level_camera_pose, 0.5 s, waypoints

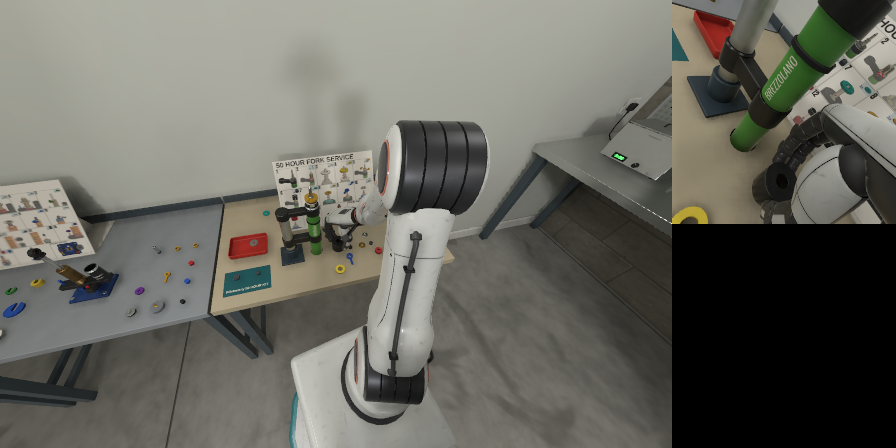R 9 720 565, 0 100 0, -70 0 71, 47, tips 22 29 177, 34 97 178, 9 97 178, -15 61 80, -31 59 73. Base. Head -23 48. Camera 1521, 0 74 67, 100 0 0
R502680391500600500430500571047t500500500i500500500m500500500r500500500l500500500 B500500500 E500500

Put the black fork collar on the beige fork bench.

R502680391500600500430500571064t499492500i500512500m500512500r500497504l501498503
